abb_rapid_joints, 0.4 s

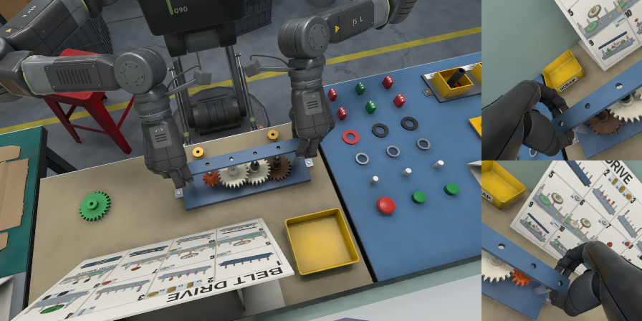R joints 102 37 -85 110 -121 84 -107, 547 -110 118, 0 0 -100, 100 0 0, 25, tips 15 27 124, 24 67 125, 6 67 125, -10 40 62, -21 39 55. L joints 96 44 -78 112 57 -85 66, 546 153 115, 0 0 -100, -100 0 0, 25, tips 15 -27 124, 24 -67 125, 6 -67 125, -10 -40 59, -21 -40 54. Torso joints 181. Base. Camera 838 -23 673, -45 6 -89, 23 97 -5
T_ROB_R: MoveAbsJ [102.1,37.3,-85.3,109.5,-121.4,83.7,-107.1], vmax, fine, tool0;
T_ROB_R: g_MoveTo 24.9;
T_ROB_R: Set_thumb [15.3,27.5,123.8];
T_ROB_R: Set_index [23.9,67.2,125.3];
T_ROB_R: Set_middle [6.2,67.4,124.7];
T_ROB_R: Set_ring [-9.7,40.0,61.7];
T_ROB_R: Set_little [-20.6,39.4,55.3];
T_ROB_L: MoveAbsJ [96.0,43.8,-78.1,111.7,56.9,-84.8,66.3], vmax, fine, tool0;
T_ROB_L: g_MoveTo 24.9;
T_ROB_L: Set_thumb [15.4,-27.2,123.7];
T_ROB_L: Set_index [23.7,-67.1,125.1];
T_ROB_L: Set_middle [6.4,-67.2,124.8];
T_ROB_L: Set_ring [-9.8,-40.3,59.4];
T_ROB_L: Set_little [-21.2,-40.1,53.6];
Set_torso [180.5];
Set_base [0.0,0.0,0.0];

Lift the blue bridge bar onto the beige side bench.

T_ROB_R: MoveAbsJ [100.6,41.1,-86.0,124.8,-123.6,89.0,-96.8], vmax, fine, tool0;
T_ROB_R: g_MoveTo 10.0;
T_ROB_R: Set_thumb [17.1,46.1,118.9];
T_ROB_R: Set_index [22.7,57.3,123.0];
T_ROB_R: Set_middle [5.4,57.4,121.7];
T_ROB_R: Set_ring [-9.7,40.0,58.7];
T_ROB_R: Set_little [-20.7,39.6,52.8];
T_ROB_L: MoveAbsJ [93.3,48.8,-78.0,127.5,55.0,-89.7,75.7], vmax, fine, tool0;
T_ROB_L: g_MoveTo 10.2;
T_ROB_L: Set_thumb [16.3,-43.9,119.0];
T_ROB_L: Set_index [22.6,-58.0,122.8];
T_ROB_L: Set_middle [5.5,-59.2,122.1];
T_ROB_L: Set_ring [-9.8,-41.4,57.2];
T_ROB_L: Set_little [-21.2,-41.1,51.3];
Set_base [-0.2,0.0,0.0];
